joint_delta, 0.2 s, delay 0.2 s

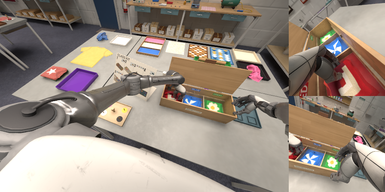R joints 94 93 -135 126 8 -27 123, 546 -372 257, 4 26 -97, 98 -17 0, 49, tips 13 18 134, 25 83 135, 7 84 135, -11 84 131. L joints 60 10 -65 54 83 -54 -45, 673 -81 44, 0 8 -100, -3 100 8, 21, tips 15 -32 134, 25 -69 136, 6 -69 135, -11 -69 132. Torso joints 855. Base. Head 20 54. Camera 124 21 743, 54 20 -82, 34 -94 0

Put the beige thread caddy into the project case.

R500501500500500501500499t500500500m500500500r500500500 L469510569513565530413500t500500500i500499500m500499500 B500500500
